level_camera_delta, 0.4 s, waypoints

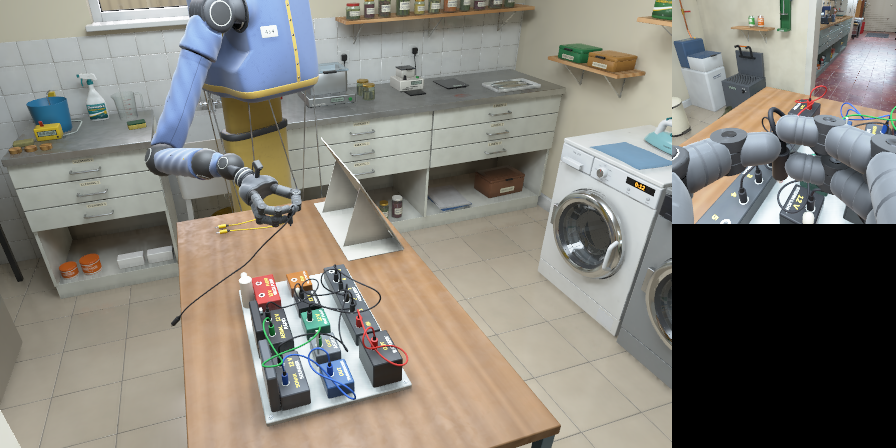R -140 607 1122, 68 24 -69, -72 7 -69, 0, tips 0 -14 159, 15 4 161, -15 12 161. Base. Camera 871, -2 50 87, 100 3 0

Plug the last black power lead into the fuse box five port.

R570481531500522497500t500514492i500488492m500487493 B500500500
